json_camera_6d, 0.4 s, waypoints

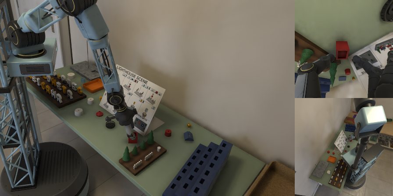R -82 181 1337, 25 71 65, -11 -65 75, 56, tips 0 -41 176, 30 125 157, 0 38 178, -30 125 157. Base. Camera 951, 8 -84 -54
{"arm": {"position": [-0.082, 0.181, 1.337], "rotation": [-0.962, 0.261, 0.085, -0.111, -0.650, 0.752], "gripper": 0.056, "thumb": [0.000, -0.041, 0.176], "index": [0.030, 0.125, 0.157], "middle": [0.000, 0.038, 0.178], "ring": [-0.030, 0.125, 0.157]}, "base": [0.000, 0.000, 0.000]}

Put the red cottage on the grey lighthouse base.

{"arm": {"position": [-0.083, 0.203, 1.352], "rotation": [-0.961, 0.262, 0.086, -0.109, -0.647, 0.754], "gripper": 0.049, "thumb": [0.000, -0.039, 0.176], "index": [0.030, 0.124, 0.158], "middle": [0.000, 0.035, 0.178], "ring": [-0.030, 0.124, 0.158]}, "base": [0.000, 0.000, 0.000]}
